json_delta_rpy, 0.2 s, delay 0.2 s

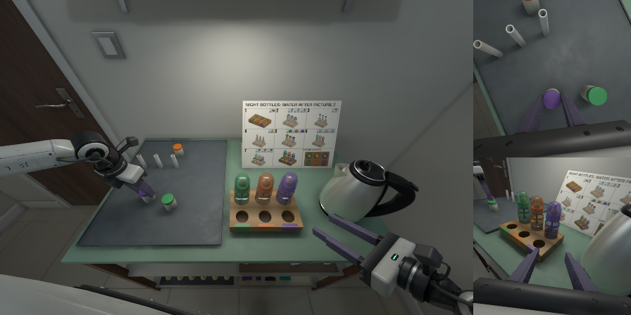R 395 -199 90, 63 61 -47, 69 -72 -1, 63. L 406 417 57, 17 -1 -99, -7 -100 0, 40. Base. Head 12 44. Camera 150 17 557, 70 15 -69, 21 -98 0

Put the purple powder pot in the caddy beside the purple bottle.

{"left": {"position": {"x": -0.3, "y": -21.5, "z": 25.4}, "grip": 0.29}}
